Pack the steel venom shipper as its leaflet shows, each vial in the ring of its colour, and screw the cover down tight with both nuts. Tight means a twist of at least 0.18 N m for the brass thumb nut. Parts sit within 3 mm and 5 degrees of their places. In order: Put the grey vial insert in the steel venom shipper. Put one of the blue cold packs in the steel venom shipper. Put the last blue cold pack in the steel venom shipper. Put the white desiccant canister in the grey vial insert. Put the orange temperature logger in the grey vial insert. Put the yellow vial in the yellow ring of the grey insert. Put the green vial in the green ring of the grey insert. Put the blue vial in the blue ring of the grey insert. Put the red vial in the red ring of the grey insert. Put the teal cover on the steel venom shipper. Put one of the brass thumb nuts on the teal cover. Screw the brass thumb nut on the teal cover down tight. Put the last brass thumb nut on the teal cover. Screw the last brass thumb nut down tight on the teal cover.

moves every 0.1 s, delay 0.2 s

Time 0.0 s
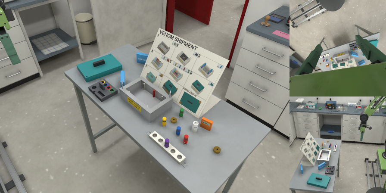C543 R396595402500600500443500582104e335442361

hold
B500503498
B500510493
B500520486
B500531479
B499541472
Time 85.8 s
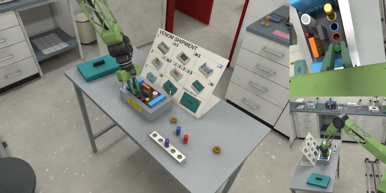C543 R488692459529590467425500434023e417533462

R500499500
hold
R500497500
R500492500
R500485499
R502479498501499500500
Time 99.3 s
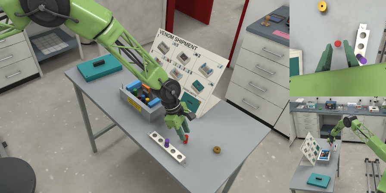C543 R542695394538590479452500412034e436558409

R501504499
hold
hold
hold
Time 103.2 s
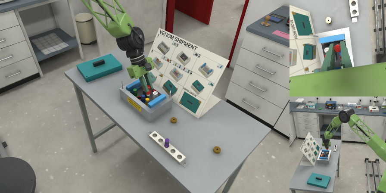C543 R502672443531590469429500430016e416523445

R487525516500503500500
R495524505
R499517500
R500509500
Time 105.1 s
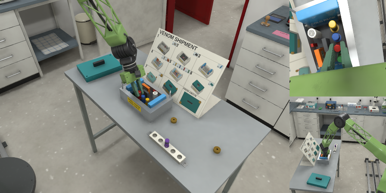C543 R493691453529590466425500434016e419534458

hold
hold
R500501500500500500515
R500501500500500500506
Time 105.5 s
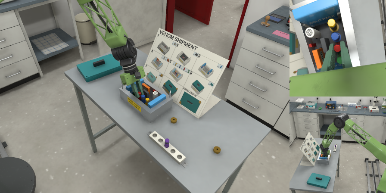C543 R493692453529590466425500434016e420535458

hold
hold
hold
R500499500
R500495500
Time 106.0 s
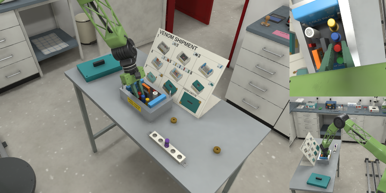C543 R493692453529590466425500434022e420535458

R500488500
R499481501
R498475502501501500500
R493473510506505499500
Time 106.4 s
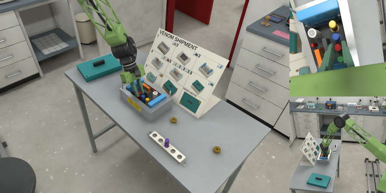C543 R493687453529589466425500434022e418531457

R483476523512512497500
R473481537518519495500
R465486548522524495500
R461490553523528496500
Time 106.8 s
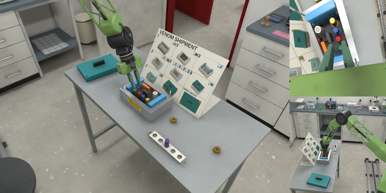C543 R488678460529592474417510444022e413523457

R459493555523530497500
R458496555521531498500
R458498554518532501500
R457501553515532503500
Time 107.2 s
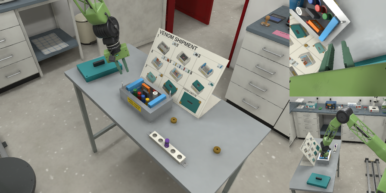C543 R472674482528596493404527489022e403513464

R456504553513533505500
R455505552510533508500
R455507551507533510500
R456511549505532512500
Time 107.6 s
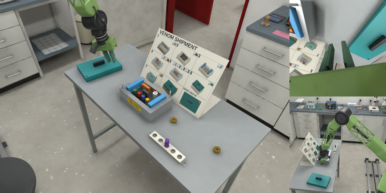C543 R451674507521598501413518546022e392509481

R457514547503531513500
R465517539502526511500
R475519527501518509500
R486515514500510506500
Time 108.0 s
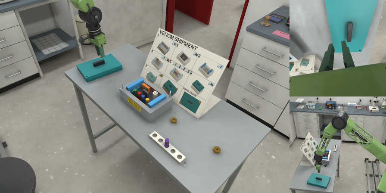C543 R435679525506600500437504577022e388512492

R495509506
R498504502
hold
hold
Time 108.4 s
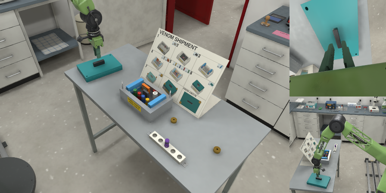C543 R430684530500600499447501585022e388518499

hold
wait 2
R500502500500500500509
R500504500
R500511500
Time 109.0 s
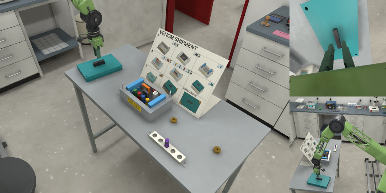C543 R430684530500600500447500585022e388518499

R500518500501500500500
R500522499
R500522499
R500518500
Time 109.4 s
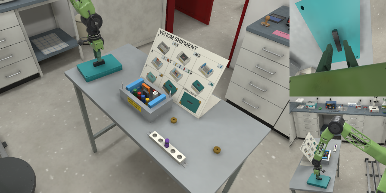C543 R430690530500600500447500585031e390521500

R500514500
R500509500
R500504500
hold
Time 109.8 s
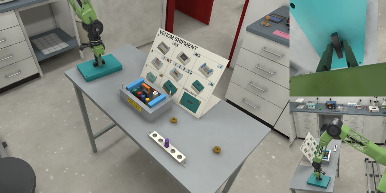C543 R430697530500600500447500585031e393527502

hold
hold
R500500500500500500468
hold
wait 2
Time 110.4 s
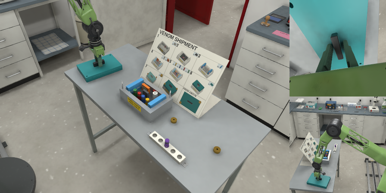C543 R430698530500600500447500585029e393528503

hold
hold
R500499500
R500496500
R500490500
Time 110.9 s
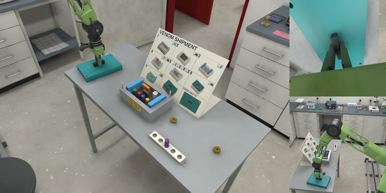C543 R430698530500600500447500585015e393528503

R500481500
R502472498500499500500
R506465494500496500500
R507468491500495500500
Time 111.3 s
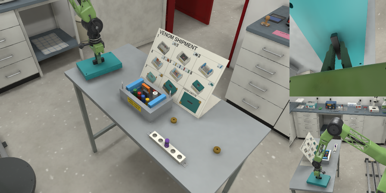C543 R430692530500600500447500585015e392525501

R506478492500495500500
R504489496
hold
hold
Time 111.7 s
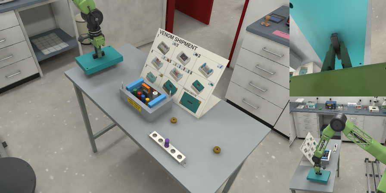C543 R433681527500600500441499581015e389516496

hold
R502496497500498500500
R506491493500495500500
R516480483500489500500
R527471472500481500500
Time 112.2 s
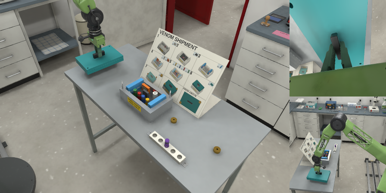C543 R433680527500600500440500580015e388515495

R535468462500475500500
R540472457500472500500
R543477455500470500500
R544480453500469499500
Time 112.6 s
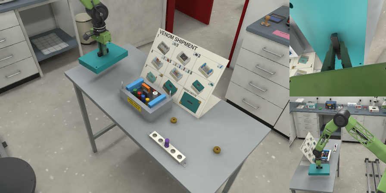C543 R444670515500600500421499562015e390509484

R544484452500469499500
R545487452500468499500
R545490452500468500500
R545493452499468500500
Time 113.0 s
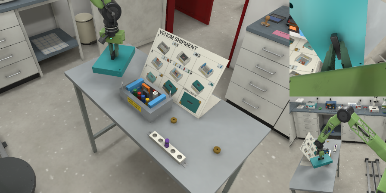C543 R462661496500600501402500520015e397507467

R545496452499467499500
R545499452500468499500
R542503455500471499500
R537508461500474499500
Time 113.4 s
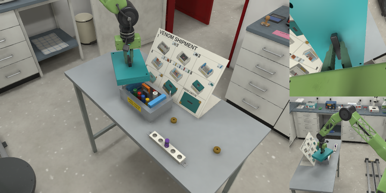C543 R482658475499600500404500472015e405511453

R526513473500481499500
R516515483500488500500
R508512493500494500500
R502507498
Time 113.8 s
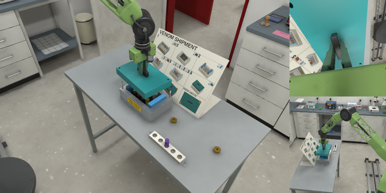C543 R497662459500600501421500438015e414519442

hold
hold
hold
hold
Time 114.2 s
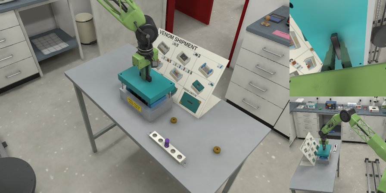C543 R499665457500600501425500434015e416523441

hold
R500500500
R500501501
R500504501499500500500
R500507501
R500509501
R500510500
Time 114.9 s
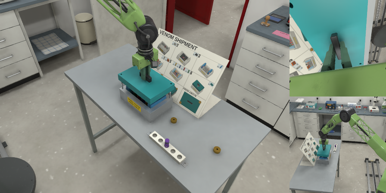C543 R499666457500600500425500434015e417523441

R500513500
R500517500
R500518500
R500516500
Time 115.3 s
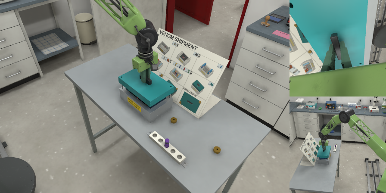C543 R499671457500600500425500434015e419526442

R500514500
R500511500
R500506500
R499502500
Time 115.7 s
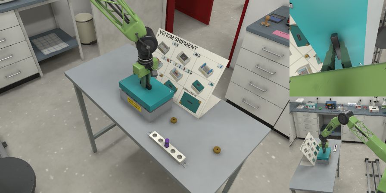C543 R499679457500600500425500434015e421531442

hold
hold
R500501500500500500515
R500501500500500500505
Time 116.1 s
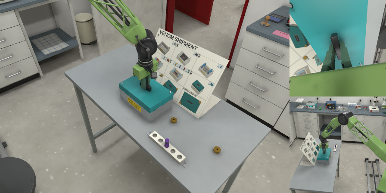C543 R499680457500600500425500434015e422532442

hold
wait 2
R500499500
R500497500
R500492500
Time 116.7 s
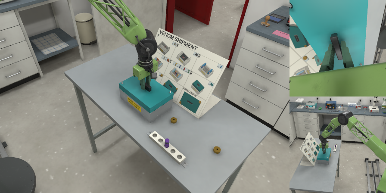C543 R499680457500600500425500434021e422532442

R500486500
R500480500
R500476500
R500476500
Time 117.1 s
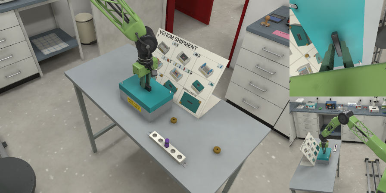C543 R499676457500600500425500434021e421530442

R500478500
R500486500
R500494500
R500498500
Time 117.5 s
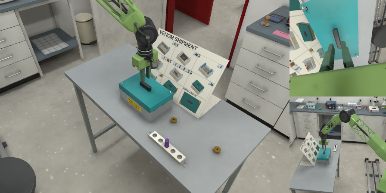C543 R499666457500600500425500434021e417524441

hold
hold
hold
B502496498
B506486491
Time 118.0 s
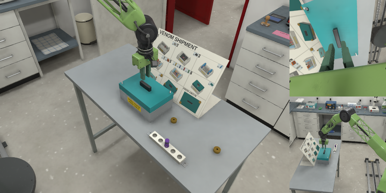C543 R499666457500600500425500434021e416523441

B513471482
B519459475
B522452470
B524451469
